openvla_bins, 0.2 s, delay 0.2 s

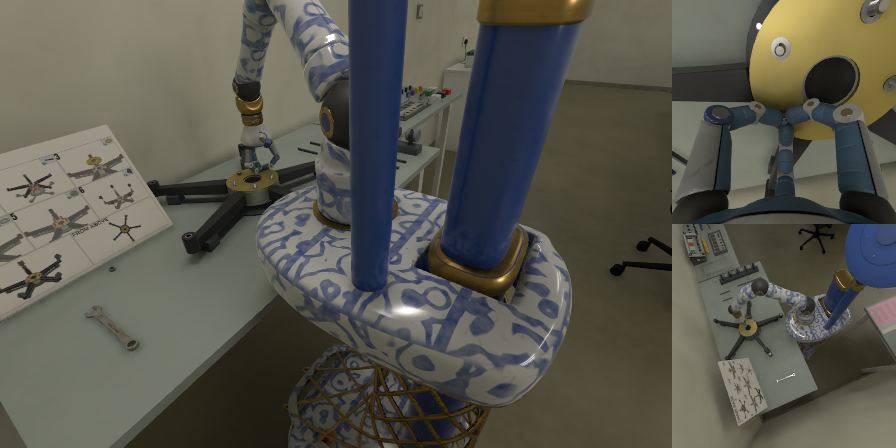R -235 -170 1051, 4 82 57, -100 7 -4, 8, tips 0 -11 131, 12 5 132, -9 8 132. Base. Camera 1296, -3 -83 -56

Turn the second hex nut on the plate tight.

128 127 127 131 196 176 28 128 128 128 128 128 128 128 128 128 128 128 128
